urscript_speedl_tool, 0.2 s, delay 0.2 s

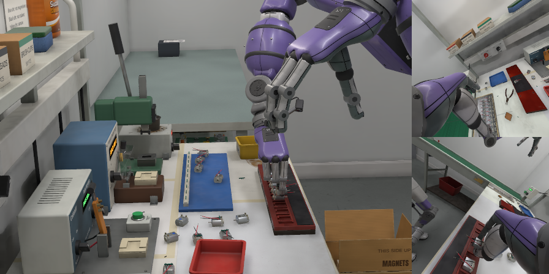R 153 506 1305, 8 100 -2, -1 -2 -100, 7, tips 15 32 124, 16 63 125, 7 45 63, -10 43 56. L 133 200 766, 0 100 0, 95 0 32, 96, tips 15 12 123, 21 -106 124, 4 -106 125, -13 -107 122. Base. Camera 570, -1 28 96, 100 3 0

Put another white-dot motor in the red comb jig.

speedl(in_tool([0.002, 0.001, 0.015, 0.00, 0.00, 0.00]), a=5) # right
rq_move(255) # right
set_thumb([0.000, 0.000, 0.000]) # right
set_index([0.000, 0.000, 0.000]) # right
set_middle([0.000, 0.000, 0.000]) # right
set_ring([0.000, 0.000, 0.000]) # right
speedl(in_tool([0.000, 0.000, 0.000, 0.00, 0.00, 0.00]), a=5) # left
rq_move(0) # left
set_thumb([0.000, 0.000, 0.000]) # left
set_index([0.000, 0.000, 0.000]) # left
set_middle([0.000, 0.000, 0.000]) # left
set_ring([0.000, 0.000, 0.000]) # left
set_base([0.000, 0.000, 0.00])
